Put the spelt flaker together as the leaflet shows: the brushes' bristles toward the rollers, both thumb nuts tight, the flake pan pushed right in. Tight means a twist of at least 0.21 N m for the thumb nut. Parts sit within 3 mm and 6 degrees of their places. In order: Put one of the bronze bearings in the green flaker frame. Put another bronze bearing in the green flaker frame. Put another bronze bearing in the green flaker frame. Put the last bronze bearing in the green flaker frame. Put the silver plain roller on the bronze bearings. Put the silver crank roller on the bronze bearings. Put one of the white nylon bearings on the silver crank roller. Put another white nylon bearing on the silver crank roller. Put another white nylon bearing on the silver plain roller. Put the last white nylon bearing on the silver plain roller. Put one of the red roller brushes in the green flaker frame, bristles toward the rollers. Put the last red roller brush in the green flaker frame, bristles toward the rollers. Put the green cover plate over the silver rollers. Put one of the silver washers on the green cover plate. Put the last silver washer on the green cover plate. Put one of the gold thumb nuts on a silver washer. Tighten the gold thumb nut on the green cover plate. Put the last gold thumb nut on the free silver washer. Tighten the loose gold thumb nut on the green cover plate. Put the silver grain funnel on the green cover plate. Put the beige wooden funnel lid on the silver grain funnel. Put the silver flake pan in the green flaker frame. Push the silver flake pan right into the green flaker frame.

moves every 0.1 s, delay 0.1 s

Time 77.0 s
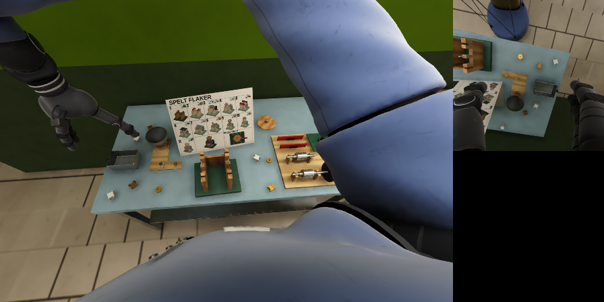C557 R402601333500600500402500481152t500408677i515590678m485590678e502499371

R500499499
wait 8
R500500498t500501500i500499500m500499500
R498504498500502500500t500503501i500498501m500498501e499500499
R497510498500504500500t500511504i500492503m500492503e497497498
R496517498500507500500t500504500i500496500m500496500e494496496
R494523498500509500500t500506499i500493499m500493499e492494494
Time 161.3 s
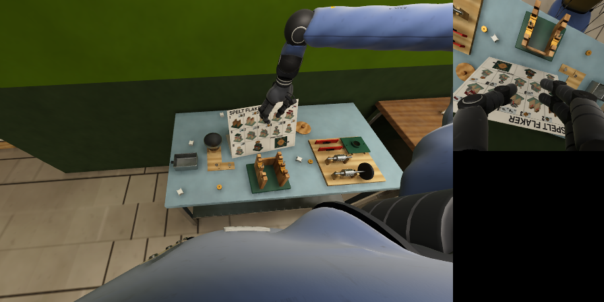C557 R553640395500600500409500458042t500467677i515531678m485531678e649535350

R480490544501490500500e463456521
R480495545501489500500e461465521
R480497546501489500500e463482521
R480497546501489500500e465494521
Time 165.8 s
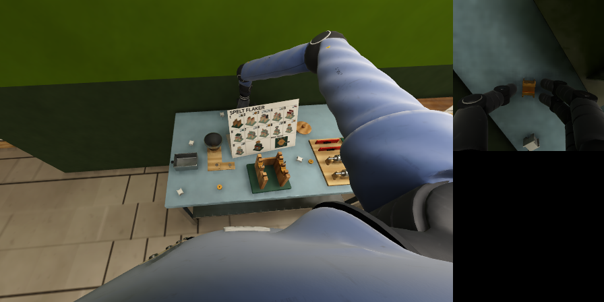C557 R528716462500600500454500411043t500466677i515532678m485532678e577566385

R499504498e497515498
Re496511499
hold
hold
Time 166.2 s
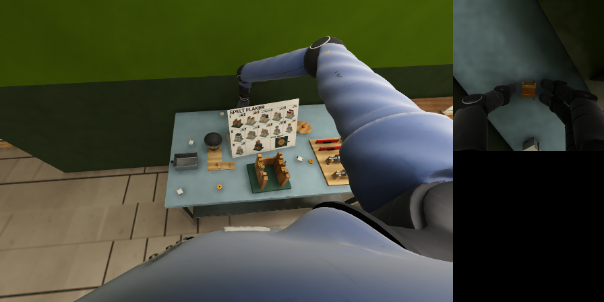C557 R528717462500600500454500411043t500466677i515532678m485532678e577569385

hold
hold
hold
R501498498
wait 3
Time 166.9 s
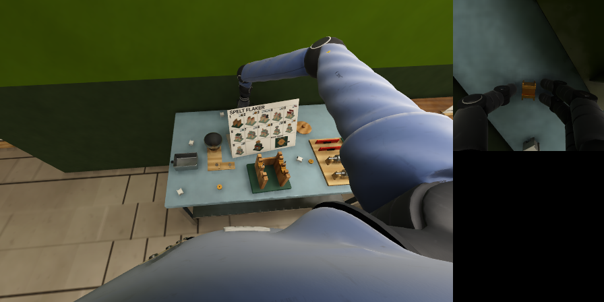C557 R528717462500600500454500411043t500466677i515532678m485532678e578569384

R498498499
R498498499499500500500
hold
R499499499
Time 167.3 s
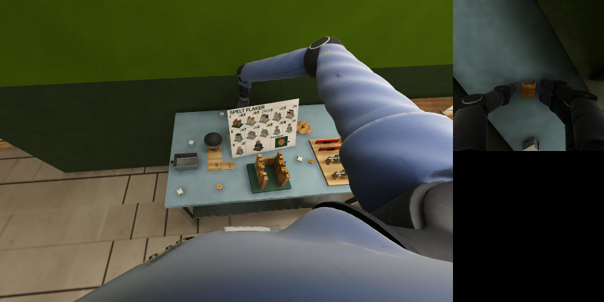C557 R528717462500600499454500411043t500466677i515532678m485532678e577569385

hold
hold
Rt500505500i500496500m500496500
Rt500506500i500495500m500495500
Rt500506500
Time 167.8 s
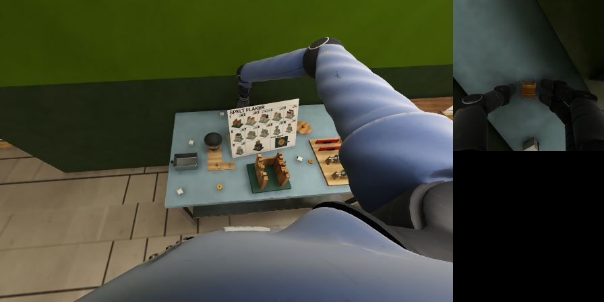C557 R528718462500600499454499411041t500467677i515531678m485531678e577570385

Rt500506500i500495500m500495500
Rt500506500i500495500m500495500
Rt500506500i500495500m500495500
Rt500506500i500495500m500495500
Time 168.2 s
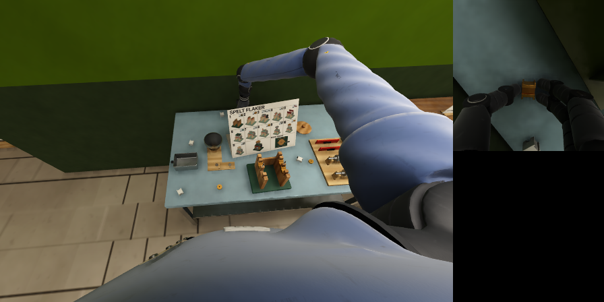C557 R527717462500600499454500411028t500475677i515525678m485525678e577570385

Rt500501500i500495500m500495500
Rt500502499i500499500m500499500
Rt500506498i500497499m500497499
Rt500511496i500495498m500495498
Rt500511496i500493497m500493497
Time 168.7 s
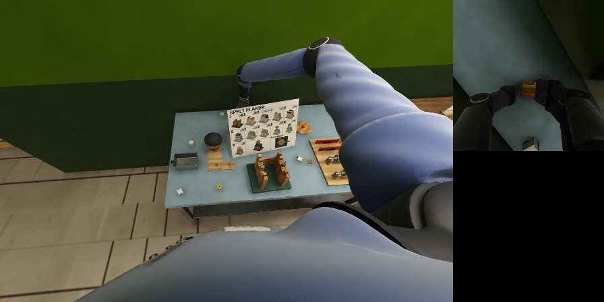C557 R528717462500600499454500411022t500478677i515522678m485522678e577570385

Rt500511496i500492497m500492497
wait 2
R499494499
R499490499
R500486499
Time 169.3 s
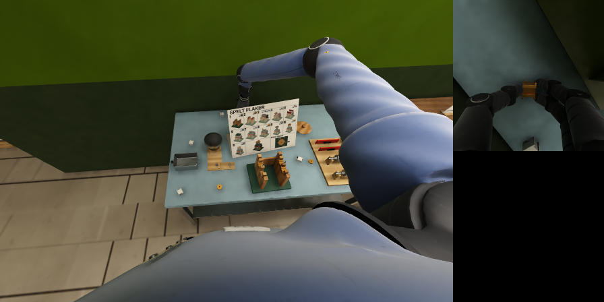C557 R527717462500600499454499411020t500479677i515522678m485522678e577569385

R500483499
R499478499500501500500
R499475498
R498470498500501500500
